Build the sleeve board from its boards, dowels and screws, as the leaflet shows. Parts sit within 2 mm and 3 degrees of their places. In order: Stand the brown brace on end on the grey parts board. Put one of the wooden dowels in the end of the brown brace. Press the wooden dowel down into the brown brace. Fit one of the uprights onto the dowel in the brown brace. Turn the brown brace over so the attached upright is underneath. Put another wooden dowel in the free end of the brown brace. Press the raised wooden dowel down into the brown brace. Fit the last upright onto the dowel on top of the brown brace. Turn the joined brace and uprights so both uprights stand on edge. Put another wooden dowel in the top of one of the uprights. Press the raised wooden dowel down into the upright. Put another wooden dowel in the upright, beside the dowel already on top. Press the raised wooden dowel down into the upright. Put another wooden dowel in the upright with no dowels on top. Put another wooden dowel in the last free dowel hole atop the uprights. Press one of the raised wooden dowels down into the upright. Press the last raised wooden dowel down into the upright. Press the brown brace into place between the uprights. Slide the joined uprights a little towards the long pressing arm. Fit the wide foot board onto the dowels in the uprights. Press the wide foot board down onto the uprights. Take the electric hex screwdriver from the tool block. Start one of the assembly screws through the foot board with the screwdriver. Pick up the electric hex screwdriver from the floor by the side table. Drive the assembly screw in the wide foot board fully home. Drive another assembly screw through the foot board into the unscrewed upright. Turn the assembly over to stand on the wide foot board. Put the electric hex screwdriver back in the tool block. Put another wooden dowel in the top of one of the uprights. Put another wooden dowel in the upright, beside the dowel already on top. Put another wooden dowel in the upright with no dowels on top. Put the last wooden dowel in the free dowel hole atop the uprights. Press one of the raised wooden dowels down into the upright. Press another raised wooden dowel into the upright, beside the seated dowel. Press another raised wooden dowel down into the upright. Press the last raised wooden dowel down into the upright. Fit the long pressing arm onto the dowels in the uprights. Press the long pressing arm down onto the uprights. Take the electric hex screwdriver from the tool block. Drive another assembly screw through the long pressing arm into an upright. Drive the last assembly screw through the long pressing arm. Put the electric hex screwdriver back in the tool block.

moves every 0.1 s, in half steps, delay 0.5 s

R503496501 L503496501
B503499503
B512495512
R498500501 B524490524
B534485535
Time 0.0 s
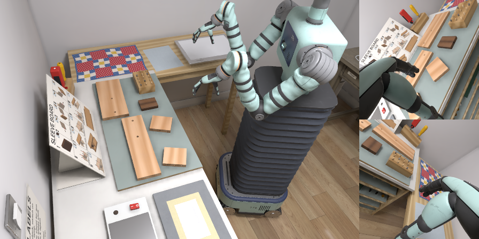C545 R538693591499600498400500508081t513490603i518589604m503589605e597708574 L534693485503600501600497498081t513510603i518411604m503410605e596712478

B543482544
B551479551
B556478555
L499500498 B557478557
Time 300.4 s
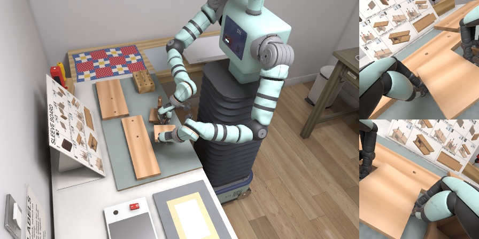C545 R490740479501597475400501498000t511535604i514542605m505538552e500688562 L491737452500591541600496508000t507462604i515462604m505463558e587712448

Li499495502m500500504
Lt507487496i502510496m500500501
R505494497 Lm500500497
R505492497 L502494511m500500497
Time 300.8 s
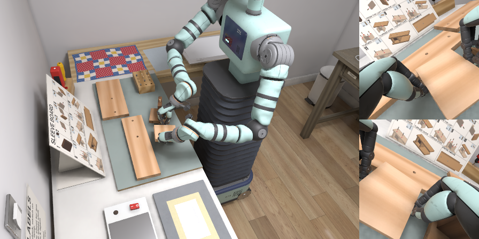C545 R490740479501597475400501498000t511535604i514542605m505538552e500688562 L491737452500591541600496508000t507462603i515463603m505463557e587712448

R505488497 L500490512t506503502i499495502
R503484498 L500486512i499494502m500500502
R503478498500500500500 L500480512502502499500t506502501m500500504
R504472495500502500500 L499474510502504499500m500500504
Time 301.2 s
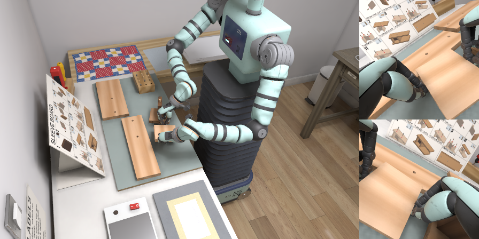C545 R490740479501597475400501498000t511535604i514542605m505538552e500688562 L491737452500591541600496508000t507461603i515464603m505463559e587712448

R504468495499502498500 L499470510m500500503
R505464497 L499468510
R505462497499502498500 L498466513502504499500m500500501
R505464497 L498464513m500500501
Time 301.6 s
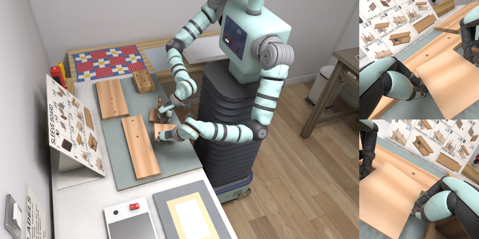C545 R490737479501597475400501499000t511535604i514542605m505538552e499687562 L491734452501591541600496508000t507463604i515462604m505463560e587711447

R503462498497502499500 L500464512502504499500
R503462498499502498500 L498464513
R504464500500502500500 L499464514502504499500
R504464502500504500500 L498464517
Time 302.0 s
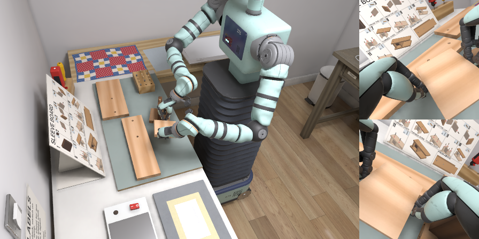C545 R491731479502597475400502500000t511535604i514542605m505538552e499686562 L491728452502591541600495506000t507463604i515462604m505463562e585709444

R502464508499504498500 L497468523504504500500
R502468515 L496472528503504498500
R500474521499502498500 L492474535502504499500
R499478526 L492480537502504499500
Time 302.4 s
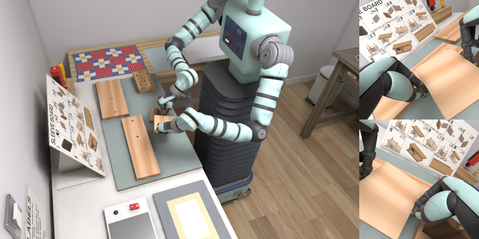C545 R491724479502597476400502502000t511535604i514542605m505538552e498685561 L491720453504591541600494504000t507463604i515462604m505464562e583706440

R498484529499502498500 L492486537502504499500
R496490533499504498500 L493492536502504499500
R495494535 L493494536
R496496537500502500500 L492496535502502499500
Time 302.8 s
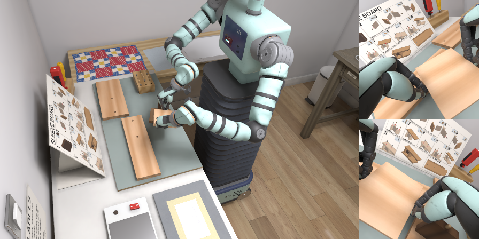C545 R490718483502597476400503505000t511535604i514542605m505538552e497685563 L490715456505591542600494502000t507463604i515462604m505463562e580703438

R497496539 L492496535502504499500
R495496540502502499500 L493496532
R493496536502504499500 L494496534500502500500
R495498531 L493496539500502500500
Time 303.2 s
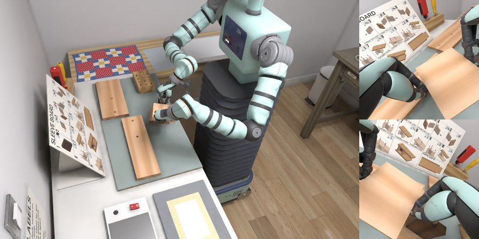C545 R489716490503597475400504507000t511535604i514542605m505538552e496687569 L488713463507590542600493499000t507463604i515461604m505463562e577703439

R496498528502502499500 L494498541500502500500
R496498528 L494498541502502499500
R495498526500502500500 L494498541
R495498526499502498500 L494498541500502500500
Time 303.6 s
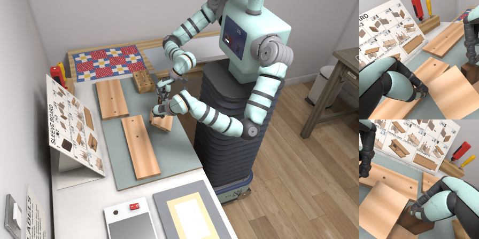C545 R488715498502597475400505509000t511535604i514542605m505538552e495690576 L486713470508590543600492497000t507463604i515462604m505463562e574703441

R496498528502502499500 L494498541
R496498528502502499500 L494498541500502500500
R495500526 L495500540
R494500522500502500500 L494500538500502500500
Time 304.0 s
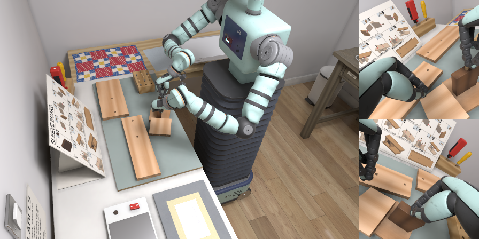C545 R487716503503597476401505510000t511535604i514542605m505538552e494691581 L484713479510590543600491496000t507463604i515462604m505463562e571704444

R497502518 L496500533
R498504513 L497502527
R498504508 L500504521
R499502503 L502502515
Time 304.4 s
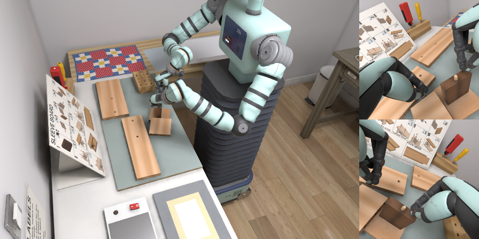C545 R485716509503597476401506511000t511535604i514542605m505538552e494692586 L482714487510590543599491494000t507463604i515462604m505463562e568705447

L502498511
hold
L502498503
hold
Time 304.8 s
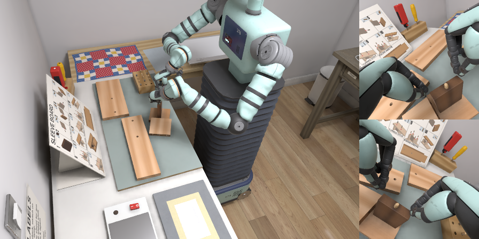C545 R484717512503597476401506512000t511535604i514542605m505538552e494692589 L481715493511590543599491493000t507463604i515462604m505463562e566706450

hold
hold
hold
hold
hold
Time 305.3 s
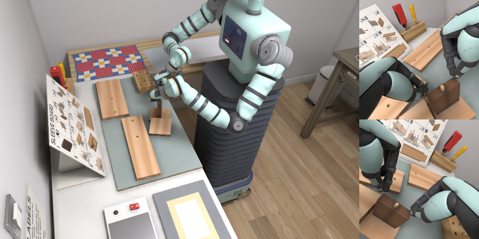C545 R484718512503597476401506512000t511535604i514542605m505538552e494692589 L481715495511590543599491494000t507463604i515462604m505463562e565706451

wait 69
Rt502510497i502487495
Rt506509497i501495498m500499502
Rt523520492i499522503m500497518
Rt535529482i500552497m498518546
Rt536538471i503572479m498564548
Rt518536466i507563472m498592517
Rt503528472i507536477m500576490
Rt498516482
Rt495507494i501497502m501508493
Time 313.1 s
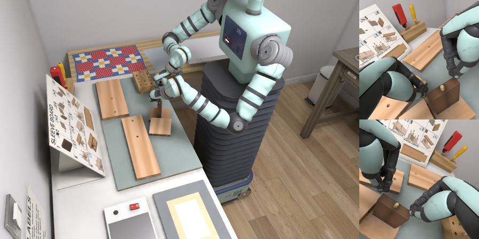C545 R484718512503597476401506512000t524542603i515550607m505534562e494692589 L481715495511590543599491494000t507463604i515462604m505463562e565706451

Rt498493505i494476517m500477513
Rt493480511i493448522m500433511
Rt485468510i494435514m501418484
Rt475461501i498447504m502437461
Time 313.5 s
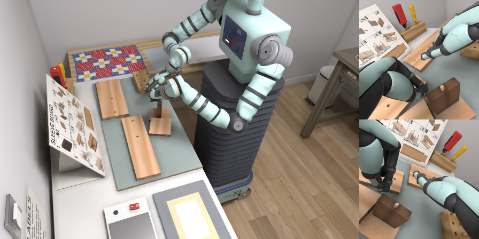C545 R484718512503597476401506512024t551584564i521617586m503624590e494692589 L481715495511590543599491494000t507463604i515462604m505463562e565706451

Rt477469495m502472463
Rt485480494
Rt493493496i500495499m500499494
Rt496498498m500499497
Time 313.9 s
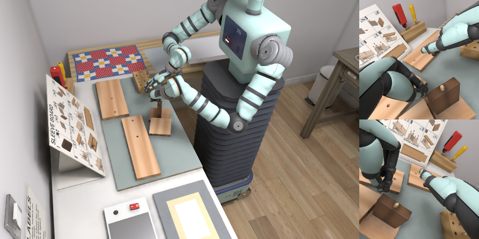C545 R484718512503597476401506512000t545575572i515584606m503582605e494692589 L481715495511590543599491494000t507463604i515462604m505463562e565706451

Rt498498499 Lt505501501i499495502
Rt499498499 Lt504509503i499485504m499499507
Rt498498499 Lt502520503i499469504m499492525
Lt504536502i502457501m498468540
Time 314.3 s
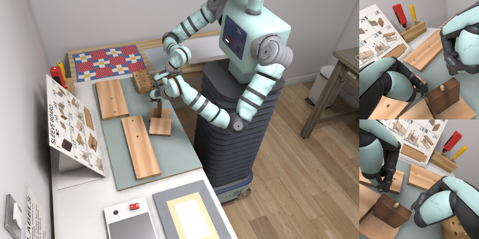C545 R484718512503597476401506512000t521539569i514543606m505537564e494692589 L481715495511590543599491494000t507463604i515462604m505463562e565706451

Lt504538498i503464497m499455536
Lt503529496i502480497m499458519
Lt502517496i502488497
Lm500486499
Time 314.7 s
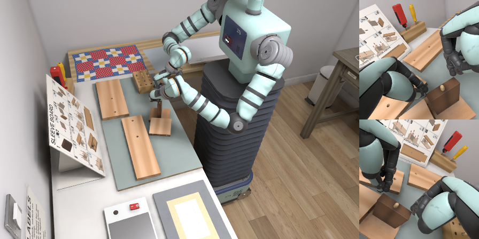C545 R484718512503597476401506512000t519537568i514541605m505536562e494692589 L481715495511590543599491494003t509471606i514448607m504463571e565706451

hold
L502496499t500495501i501502501m500503500
R500496500 L502494496501498497500t500491501i500509501m500511500
R499494498 L506492494504496495500t500491501i500512501
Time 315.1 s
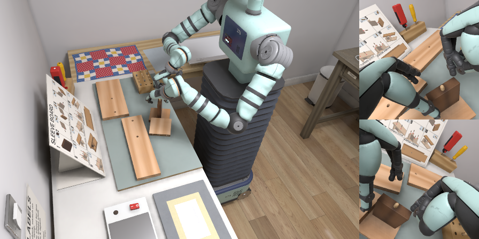C545 R484718512503597476401506512000t517537567i514541605m505536562e494692589 L481715495511590543599491494075t513506605i516417606m503420606e565706451

R495490496 L509490488509492495500t500494501i500504500m500504500
R491488493 L513488479512486493500t500495500i500503499m500503500
R490488487 L518482468516482491500t500494501i500502500
R490490483503500501500 L521478465519480489500t501477499i500514500m500508499
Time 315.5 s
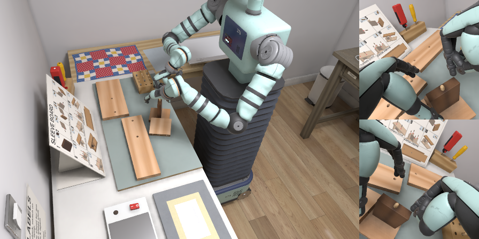C545 R484718512503597476401506512000t517537567i514541605m505536562e494692589 L481715494511590543599490494078t513506604i518415606m503417606e565706450

R488492479504500500500 L522480462520478486500t500497500i500503500m500501500
R487492478504500500500 L523482461520476486500t500504499i500498500m500499500e525500483
R489494477505500501500 L523484464521476488500
R489496477505500501500 L525486467522476487500
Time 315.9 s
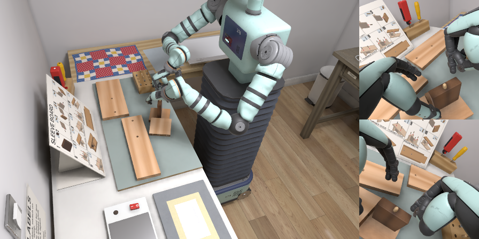C545 R482716510503597476401506512000t517537567i514541605m505536562e493691587 L484712489511585552599485503063t513498605i517423605m503423605e568705447

R490496476505500501500 L528492472521478485500
R491498477506500503500 L529500478520478486500
R493498476506500503500 L530504485521476488500
R493498476505500501500 L532508488522476487500
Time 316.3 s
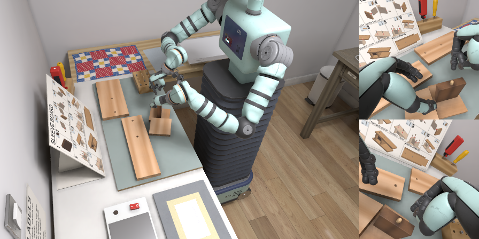C545 R479715505503598480401506512000t517537567i514541605m505536562e492688581 L487709481509575565596475516056t513493605i517426606m503425605e575705443

R491496477505500501500 L531510486521478485500
R491498477505500501500 L530510487520478486500
R491502477505500501500 L532508488521476488500e542512508
R491506480504500502500 L532508488521476488500
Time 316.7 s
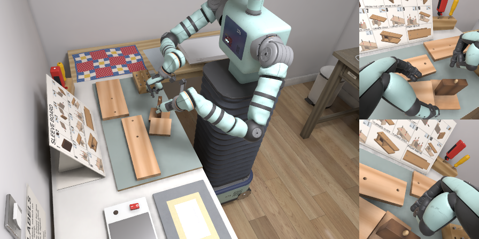C545 R476715500502599485401504513000t517537567i514541605m505536562e492685573 L493708475503563578589462527061t513497604i517424606m503424605e583706440

R492510482504500502500 L532508488520476486500
R494514482505500501500 L532508488520478486500
R496518486 L533508490522478487500
R498520489501500502500 L533508490522476487500
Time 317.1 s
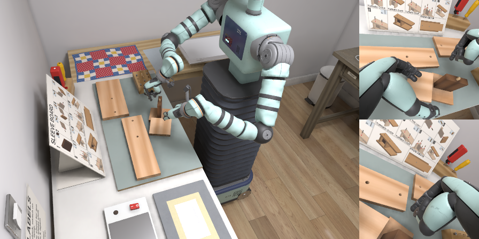C545 R474716493501600491401502513000t517537567i514541605m505536562e493682566 L500711471492547588577447536061t513497604i517424606m503424605e593708441

R499522491501500502500 L532510491520478486500e541506515
R500522493 L533510492520478486500
R499520494501500502500 L532512495521476488500
R499522494503500501500 L530514496521476488500
